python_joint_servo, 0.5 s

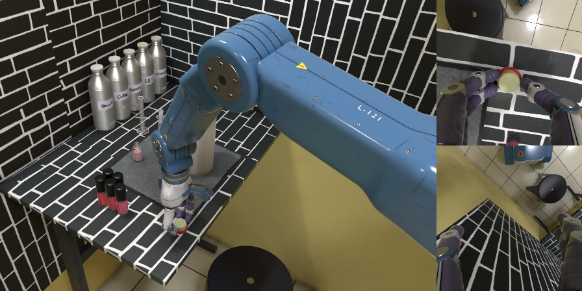R joints 160 0 85 0 -74 -90, 549 -225 443, 0 0 -100, 0 100 0, 126, tips 0 -75 146, 12 74 147, -12 74 147. L joints 110 32 75 -15 -34 -56, 542 446 18, -2 -4 -100, -78 62 -1, 30, tips 0 23 146, 12 -22 147, -12 -25 146. Torso joints 785. Camera -39 563 703, 75 -26 -61, -28 -96 7
right.servo_j([2.798, -0.001, 1.487, 0.001, -1.296, -1.571])
right.gripper.move(0.126)
right.move_thumb(0.000, -0.075, 0.146)
right.move_index(0.012, 0.074, 0.147)
right.move_middle(-0.012, 0.074, 0.147)
left.servo_j([1.920, 0.562, 1.313, -0.268, -0.596, -0.976])
left.gripper.move(0.030)
left.move_thumb(0.000, 0.023, 0.146)
left.move_index(0.012, -0.022, 0.147)
left.move_middle(-0.012, -0.025, 0.146)
torso.move(0.785)

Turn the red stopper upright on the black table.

right.servo_j([2.796, -0.002, 1.484, 0.002, -1.297, -1.570])
left.servo_j([1.911, 0.559, 1.305, -0.265, -0.601, -0.977])
left.gripper.move(0.010)
left.move_thumb(0.000, 0.016, 0.144)
left.move_index(0.012, -0.016, 0.145)
left.move_middle(-0.012, -0.021, 0.145)
